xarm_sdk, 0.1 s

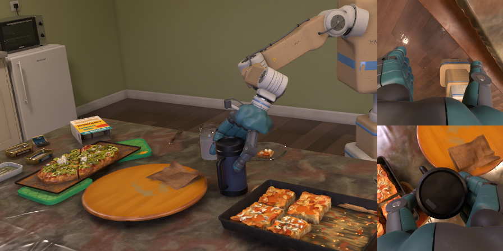R 467 -743 115, 11 -56 -82, -98 -19 0, 79, tips 0 -52 180, 43 53 183, 14 53 183, -14 53 183, -43 53 183. L 652 241 94, -2 0 -100, 0 -100 0, 156, tips 0 97 180, 43 -93 183, 14 -93 183, -14 -93 183, -43 -93 183. Camera 1952 -1021 728, -95 10 -31, 13 99 -9
right.set_servo_cartesian([467.2, -743.4, 115.1, -179.9, -34.5, -79.0])
right.set_gripper_position(429)
right.move_thumb(0.0, -51.9, 179.9)
right.move_index(42.7, 52.9, 183.5)
right.move_middle(14.2, 52.8, 183.5)
right.move_ring(-14.2, 53.0, 183.5)
right.move_little(-42.7, 52.8, 183.5)
left.set_servo_cartesian([652.0, 241.0, 94.1, -179.8, 1.1, 0.0])
left.set_gripper_position(850)
left.move_thumb(0.0, 96.6, 180.2)
left.move_index(42.7, -93.4, 183.4)
left.move_middle(14.2, -93.4, 183.4)
left.move_ring(-14.2, -93.4, 183.4)
left.move_little(-42.7, -93.4, 183.4)

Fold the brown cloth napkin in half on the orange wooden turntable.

right.set_servo_cartesian([467.0, -743.1, 114.7, -179.7, -34.5, -79.1])
right.set_gripper_position(348)
right.move_thumb(0.0, -42.9, 179.9)
right.move_index(42.7, 48.9, 183.5)
right.move_middle(14.2, 48.8, 183.5)
right.move_ring(-14.2, 49.0, 183.5)
right.move_little(-42.7, 48.8, 183.5)
left.set_servo_cartesian([652.0, 241.1, 94.1, -179.8, 1.2, 0.0])
